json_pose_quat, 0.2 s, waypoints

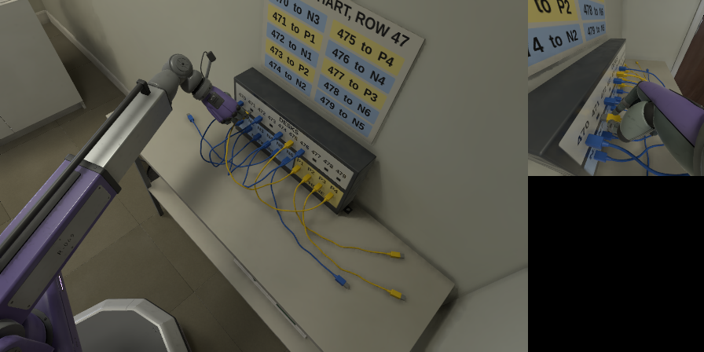R 769 318 162, 61 7 -79, 13 -99 1, 0, tips 15 40 121, 16 64 122, 7 32 70, -8 29 64, -17 31 56. Base. Camera 419 -312 873, 33 46 -82, 85 -52 5
{"arm": {"position": [0.769, 0.318, 0.162], "rotation": [0.018, -0.943, -0.063, -0.325], "gripper": 0.000, "thumb": [0.015, 0.040, 0.121], "index": [0.016, 0.064, 0.122], "middle": [0.007, 0.032, 0.070], "ring": [-0.008, 0.029, 0.064], "little": [-0.017, 0.031, 0.056]}, "base": [0.000, 0.000, 0.000]}

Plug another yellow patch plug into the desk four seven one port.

{"arm": {"position": [0.773, 0.319, 0.164], "rotation": [0.014, -0.947, -0.056, -0.316], "thumb": [0.017, 0.060, 0.112], "index": [0.019, 0.044, 0.117], "ring": [-0.009, 0.029, 0.063], "little": [-0.016, 0.030, 0.057]}}
